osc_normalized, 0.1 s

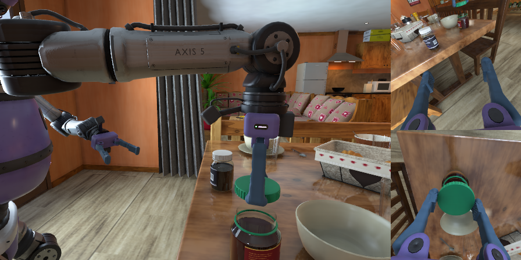R 410 -753 154, 0 1 -100, 83 55 1, 72. L 358 -256 86, 26 -91 -31, -96 -28 0, 100. Camera 119 -955 317, 60 77 -21, 79 -62 0

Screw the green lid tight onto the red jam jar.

[-0.002, -0.002, -0.005, -0.004, 0.000, 0.009, -0.23, 0.000, 0.000, 0.000, 0.000, 0.000, 0.000, -1.00]
